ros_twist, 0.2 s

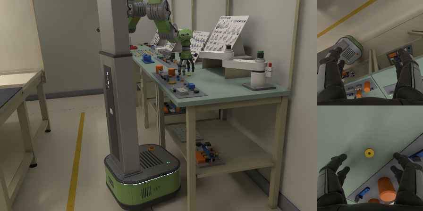R 417 58 811, 0 0 -100, -89 -45 0, 109, tips 18 -63 147, 18 63 147, -18 61 147, -18 -63 147. L 22 539 992, 0 0 -100, 68 73 0, 126, tips 18 74 147, 18 -74 147, -18 -74 147, -18 74 147. Base. Camera -659 -1601 1196, 43 85 -30, 88 -46 -4

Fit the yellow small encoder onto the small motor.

right_twist: {linear: {x: 0.000, y: 0.000, z: 0.000}, angular: {x: 0.00, y: 0.00, z: 0.00}}
right_gripper: {position: 0.095}
right_thumb: {thumb_x: 0.000, thumb_y: 0.016, thumb_z: 0.000}
right_index: {index_x: 0.000, index_y: -0.038, index_z: 0.000}
right_middle: {middle_x: 0.000, middle_y: -0.040, middle_z: 0.000}
right_ring: {ring_x: 0.000, ring_y: 0.038, ring_z: 0.000}
left_twist: {linear: {x: 0.000, y: 0.000, z: 0.000}, angular: {x: 0.00, y: 0.00, z: 0.00}}
left_gripper: {position: 0.126}
left_thumb: {thumb_x: 0.000, thumb_y: 0.000, thumb_z: 0.000}
left_index: {index_x: 0.000, index_y: 0.000, index_z: 0.000}
left_middle: {middle_x: 0.000, middle_y: 0.000, middle_z: 0.000}
left_ring: {ring_x: 0.000, ring_y: 0.000, ring_z: 0.000}
cmd_vel: {linear: {x: 0.000, y: 0.000}, angular: {z: 0.00}}
